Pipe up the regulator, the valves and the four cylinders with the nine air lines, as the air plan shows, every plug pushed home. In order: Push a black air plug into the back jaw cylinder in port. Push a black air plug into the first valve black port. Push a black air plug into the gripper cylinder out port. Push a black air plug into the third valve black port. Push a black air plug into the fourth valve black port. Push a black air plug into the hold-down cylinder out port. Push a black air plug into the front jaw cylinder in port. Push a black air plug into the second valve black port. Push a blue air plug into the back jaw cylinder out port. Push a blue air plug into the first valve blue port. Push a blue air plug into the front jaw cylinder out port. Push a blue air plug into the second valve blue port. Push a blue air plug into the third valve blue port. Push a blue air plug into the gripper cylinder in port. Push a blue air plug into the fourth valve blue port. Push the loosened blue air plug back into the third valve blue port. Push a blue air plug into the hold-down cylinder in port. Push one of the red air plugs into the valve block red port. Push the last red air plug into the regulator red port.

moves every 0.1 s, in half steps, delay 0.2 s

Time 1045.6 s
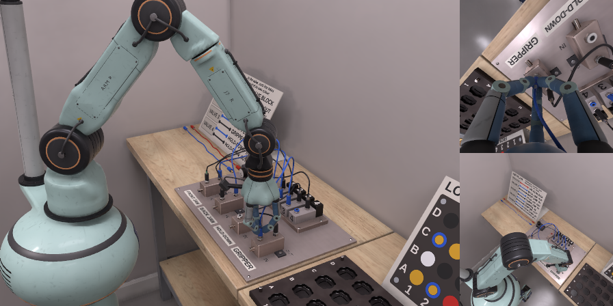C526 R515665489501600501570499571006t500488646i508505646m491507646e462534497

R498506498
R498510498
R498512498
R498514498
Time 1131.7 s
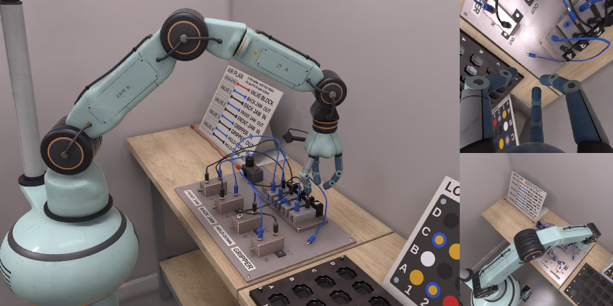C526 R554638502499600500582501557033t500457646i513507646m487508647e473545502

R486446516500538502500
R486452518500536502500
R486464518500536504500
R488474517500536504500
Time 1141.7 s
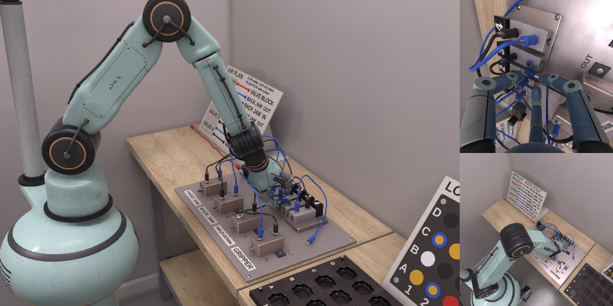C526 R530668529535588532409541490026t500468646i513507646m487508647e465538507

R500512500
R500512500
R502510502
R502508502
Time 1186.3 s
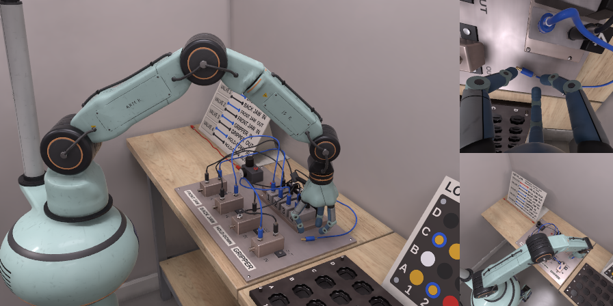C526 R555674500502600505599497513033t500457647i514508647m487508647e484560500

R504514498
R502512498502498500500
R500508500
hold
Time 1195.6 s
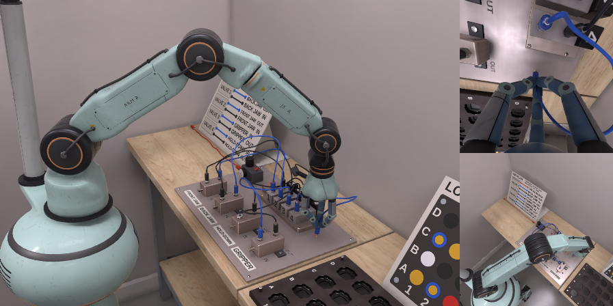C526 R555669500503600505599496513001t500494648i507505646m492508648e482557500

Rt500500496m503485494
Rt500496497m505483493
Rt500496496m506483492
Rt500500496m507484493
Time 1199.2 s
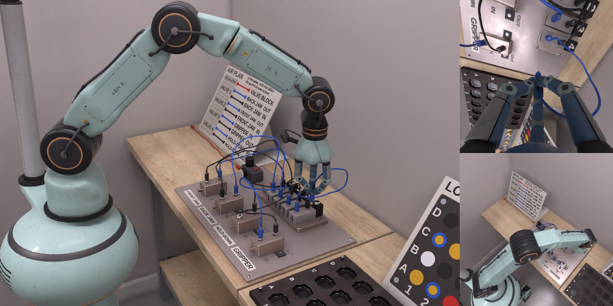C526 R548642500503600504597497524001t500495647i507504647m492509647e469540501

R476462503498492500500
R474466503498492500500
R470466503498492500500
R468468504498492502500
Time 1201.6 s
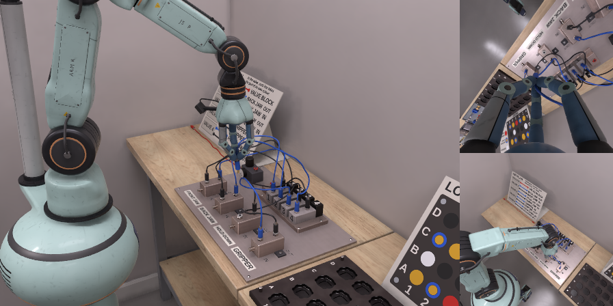C526 R498624508504600496576500565001t500491649i507505646m492504648e422516504

R484542504498488500500
R488544503500492500500
R490544501498494500500
R492544501498494500500
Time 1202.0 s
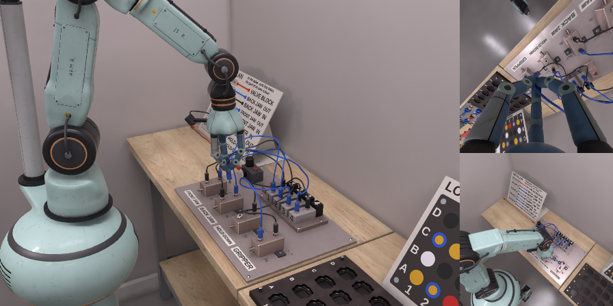C526 R495633509504600494571501571001t500491649i507505646m492504648e424517504

R494542501500492500500
R496542500500494500500
R498544502500496500500
R503546506
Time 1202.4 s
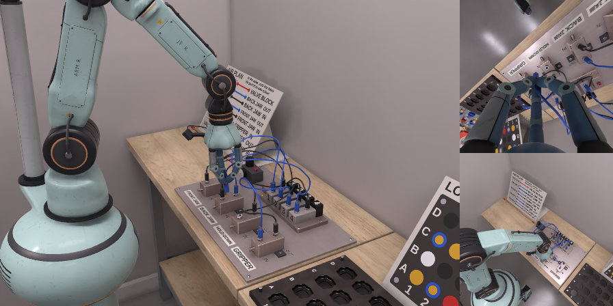C526 R494641509504600494568502574001t500491649i507505646m492504648e429518505

R511544509
R517540512
R524532515
R528522519
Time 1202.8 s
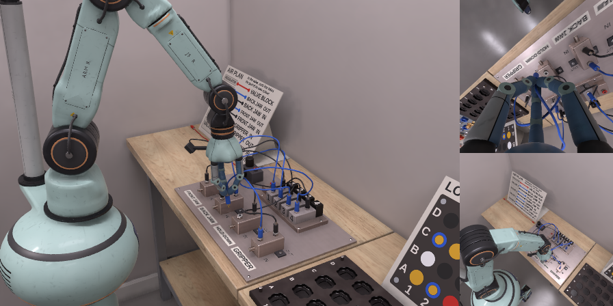C526 R496652511504600494567502574001t500491649i507505646m492504648e438521507

R526514517
R522508514
R521504512500498498500
R517504510
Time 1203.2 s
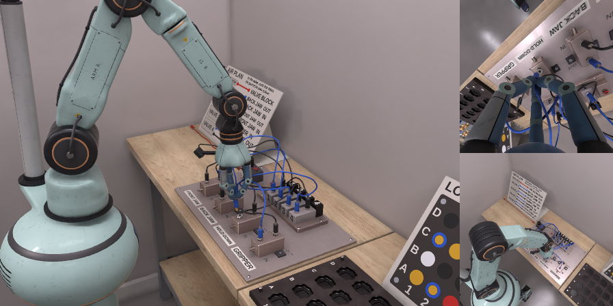C526 R501654514504600494567502574001t500491649i507505646m492504648e445524509

R511502507
R506498503
hold
R500500500
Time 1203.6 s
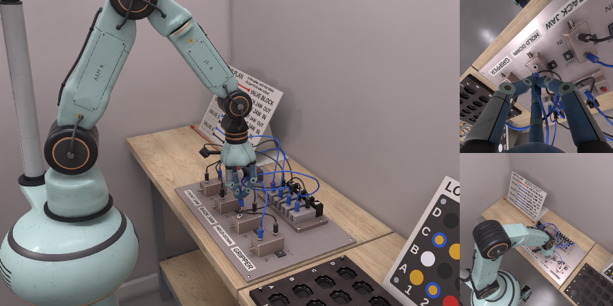C526 R504655516505600494566502575001t500491649i507505646m492504648e447525510

hold
hold
hold
hold
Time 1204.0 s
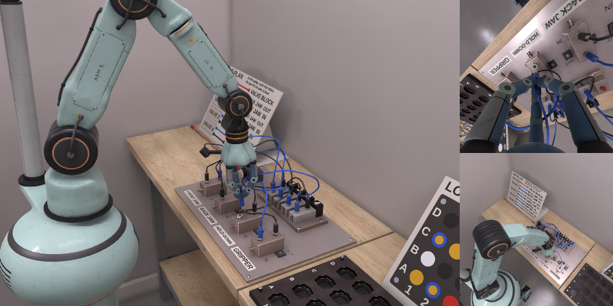C526 R504655516505600494566502575001t500491649i507505646m492504648e447525510

hold
hold
hold
hold
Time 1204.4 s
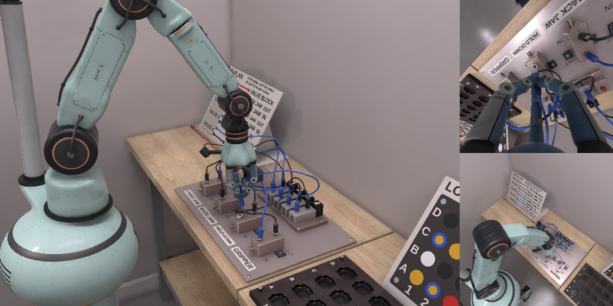C526 R504655516505600494566502575001t500491649i507505646m492504648e447525510

hold
hold
hold
hold
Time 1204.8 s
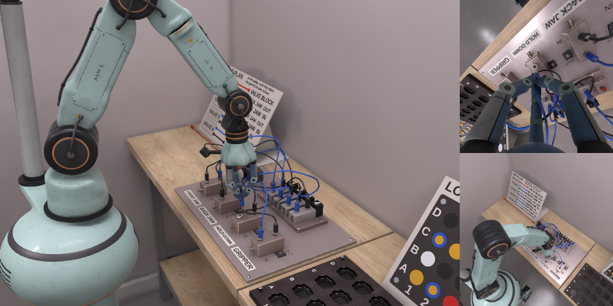C526 R504655516505600494566502575001t500491649i507505646m492504648e447525510

hold
hold
R500502500500500502500
R500504498500500504500
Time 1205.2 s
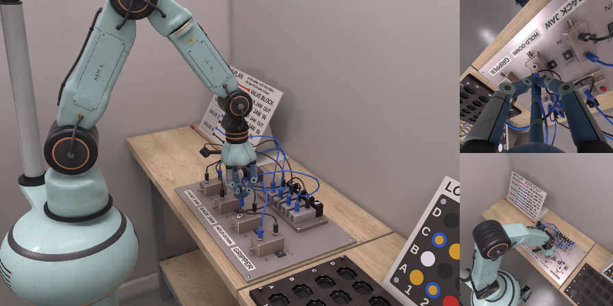C526 R504655516505600494566502575001t500491649i507505646m492504648e447525510

R500508496499500508500
R498510496499500510500
R500510498501500508500
R500508496501500508500
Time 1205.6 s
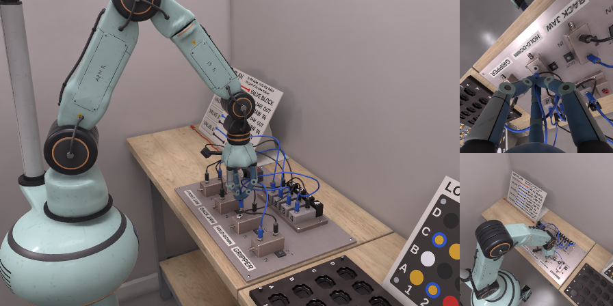C526 R504656515499600493566506575001t500491649i507505646m492504648e449527510

R500506496501500508500
R500504498
R500502500500500502500
hold
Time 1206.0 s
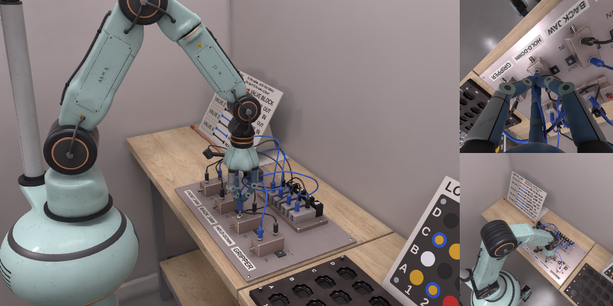C526 R504658515495600494566508575001t500491649i507505646m492504648e452528510

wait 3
R500502498
R500504498
R500504498
R500504498
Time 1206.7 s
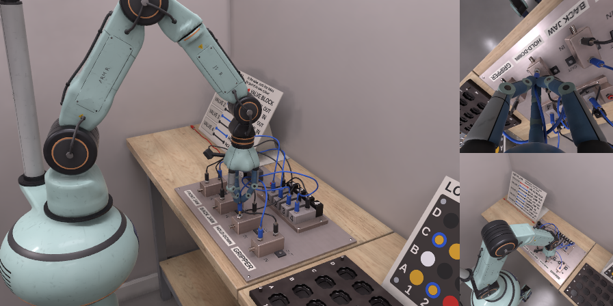C526 R503658514494600494566508575001t500491649i507505646m492504648e452529510

hold
R500502500
R500502500
R500504500
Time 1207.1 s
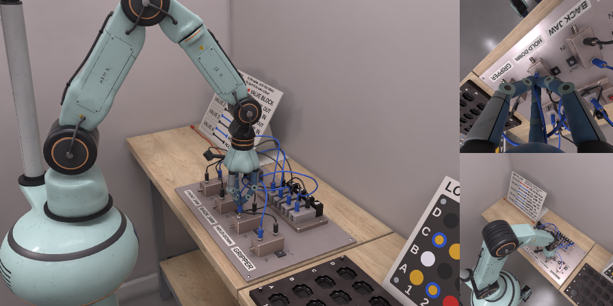C526 R503659514494600494566508575001t500491649i507505646m492504648e453529510

R500504500
R500506502
hold
R498506500
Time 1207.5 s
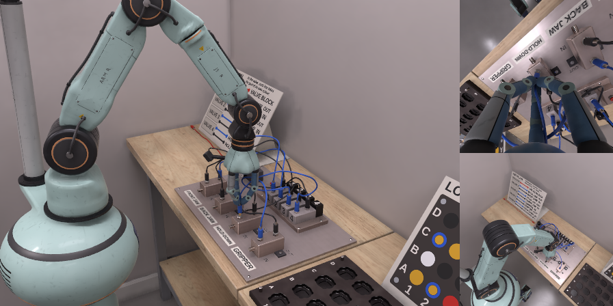C526 R503659514494600494566508575001t500491649i507505646m492504648e453529510

R498506500
R500506500m501499498
Rm501499497
Ri500499500m501499497
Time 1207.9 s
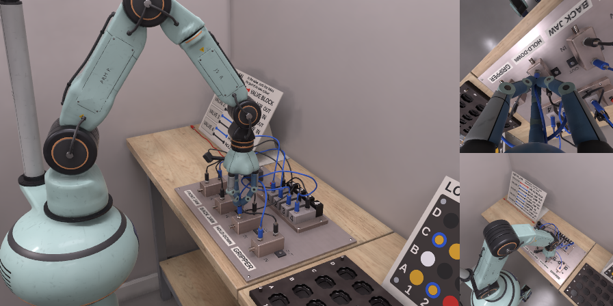C526 R503660514494600494566508575001t500491649i507505646m492505648e454530510

Rm502495496
Rm504491495
Rm506487495
hold
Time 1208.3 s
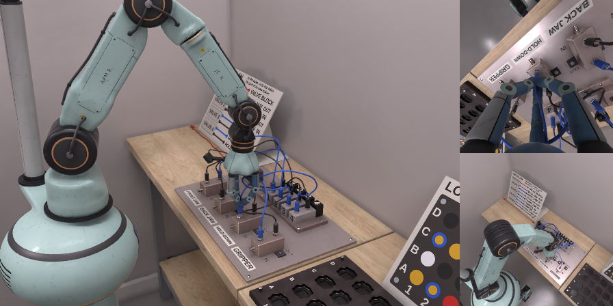C526 R503661514494600494566508575001t500494647i507504647m491508647e454530510

hold
R500504500
hold
R500506498
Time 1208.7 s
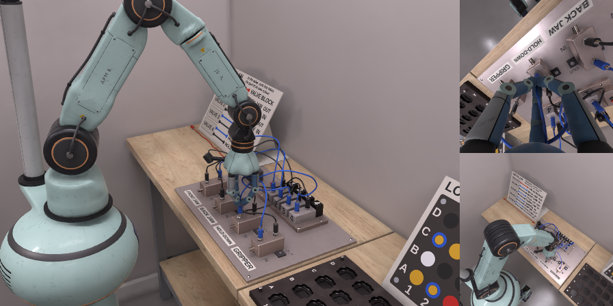C526 R503661514494600494566508575001t500493648i507504646m491507647e454530510

R500506498
R500508500
R500508500
R500508498
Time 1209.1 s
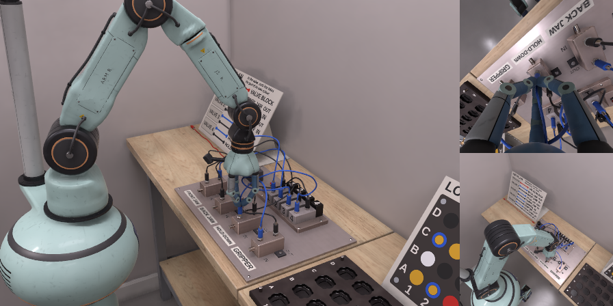C526 R503661514494600494566508575001t500493648i507504646m491507647e454530510

R500508498i499500500m503495499
Rm505492498
Rm506490497
Ri498500500m507488496
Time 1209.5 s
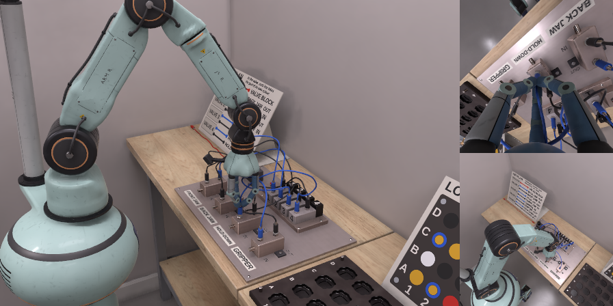C526 R503661514494600494566508575001t500493648i507504647m491507648e455530510

Rm508486494
Ri498501500m509485493
hold
hold
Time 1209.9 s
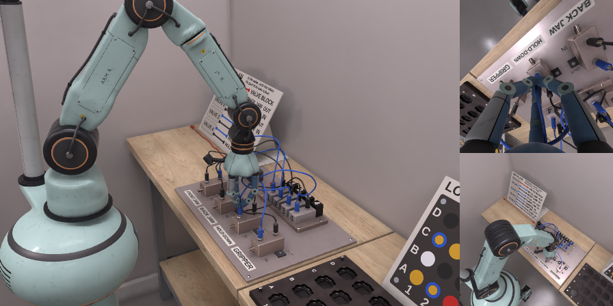C526 R503661514494600494566508575001t500491649i507504647m491505648e455530510

Rt500490498i510505499m493504498
Rt500486497i515507499m489507498
Rt500484496i513506499m487508497
R500500500t500492499i506503500m491506499
